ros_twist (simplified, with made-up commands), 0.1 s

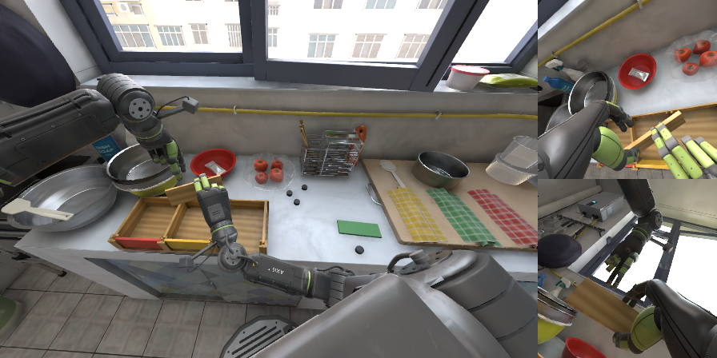R 508 -10 205, 95 0 -31, 31 0 95, 51, tips 15 13 124, 24 79 126, 6 79 125, -10 43 56, -22 42 51. L 539 40 269, -31 1 -95, -95 5 31, 34, tips 15 -22 125, 24 -71 126, 6 -71 125, -10 -40 66, -21 -39 59. Base. Head -25 45. Camera 97 -34 613, 64 -30 -71, -42 -91 0

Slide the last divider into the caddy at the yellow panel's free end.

right_twist: {linear: {x: 0.000, y: 0.000, z: 0.000}, angular: {x: 0.00, y: 0.00, z: 0.00}}
right_gripper: {position: 0.036}
right_thumb: {thumb_x: 0.000, thumb_y: 0.000, thumb_z: 0.000}
right_index: {index_x: 0.000, index_y: 0.000, index_z: 0.000}
right_middle: {middle_x: 0.000, middle_y: 0.000, middle_z: 0.000}
right_ring: {ring_x: 0.000, ring_y: 0.000, ring_z: 0.000}
right_little: {little_x: 0.000, little_y: 0.000, little_z: 0.000}
left_twist: {linear: {x: -0.010, y: 0.001, z: -0.050}, angular: {x: -0.02, y: 0.00, z: 0.09}}
left_gripper: {position: 0.034}
left_thumb: {thumb_x: 0.000, thumb_y: 0.000, thumb_z: 0.000}
left_index: {index_x: 0.000, index_y: 0.000, index_z: 0.000}
left_middle: {middle_x: 0.000, middle_y: 0.000, middle_z: 0.000}
left_ring: {ring_x: 0.000, ring_y: 0.000, ring_z: 0.000}
left_little: {little_x: 0.000, little_y: 0.000, little_z: 0.000}
cmd_vel: {linear: {x: 0.000, y: 0.000}, angular: {z: 0.00}}
head: {pan: 0.00, tilt: 0.00}
